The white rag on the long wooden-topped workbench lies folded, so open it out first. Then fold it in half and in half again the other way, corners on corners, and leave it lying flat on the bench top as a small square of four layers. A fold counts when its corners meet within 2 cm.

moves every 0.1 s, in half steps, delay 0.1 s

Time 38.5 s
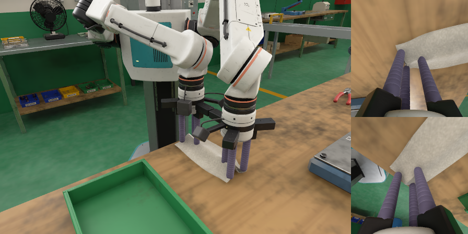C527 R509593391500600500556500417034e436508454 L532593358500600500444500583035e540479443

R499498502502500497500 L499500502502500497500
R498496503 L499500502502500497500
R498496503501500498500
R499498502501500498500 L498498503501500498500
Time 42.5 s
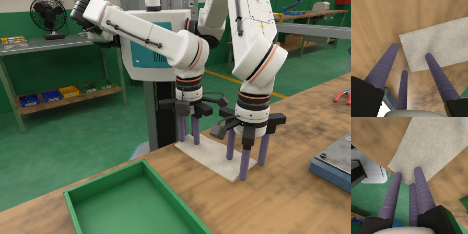C527 R510592391504600503556500417034e434508453 L539592360500600500435500576070e543478445

L499502502500500500494
L496500503
L494498503499500497488
L490498501
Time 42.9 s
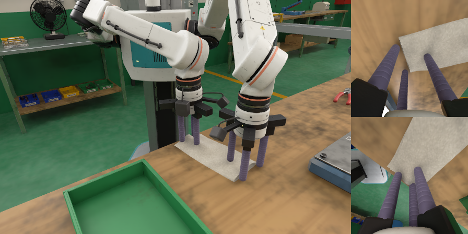C527 R510592391504600503556500417034e434508453 L539593360500600501434499576060e543478445

L491500500501500498494
L493500501
L493498501500500500494
L493498501
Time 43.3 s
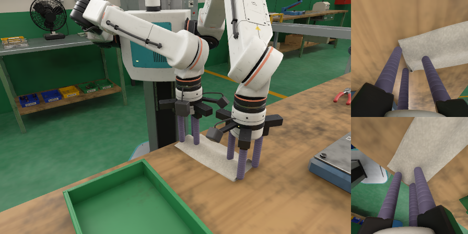C527 R509592391504600503556500417034e434508453 L537593359501600501435500576048e541478444

L493498501501500498500
hold
hold
hold
